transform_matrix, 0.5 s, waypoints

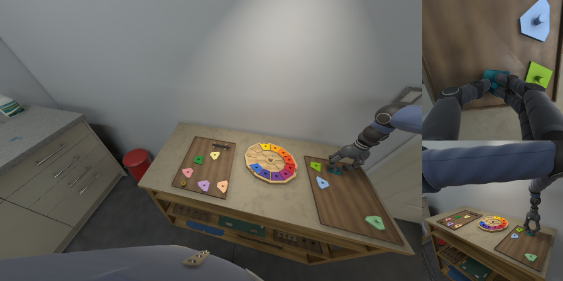R 811 -484 35, 0 0 -100, 9 100 0, 7, tips 0 -15 175, 15 14 177, -15 14 177. Base. Camera 133 21 708, 66 25 -70, 35 -94 -1
matrix: -0.996 0.086 0.001 0.811 0.086 0.996 -0.004 -0.484 -0.002 -0.004 -1.000 0.035; gripper: 0.007; thumb: 0.000 -0.015 0.175; index: 0.015 0.014 0.177; middle: -0.015 0.014 0.177
base: 0.000 0.000 0.000

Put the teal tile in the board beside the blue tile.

matrix: -0.996 0.086 -0.001 0.811 0.086 0.996 0.004 -0.484 0.002 0.004 -1.000 0.035; gripper: 0.000; thumb: 0.000 -0.012 0.175; index: 0.015 0.011 0.177; middle: -0.015 0.011 0.177
base: 0.000 0.001 0.000
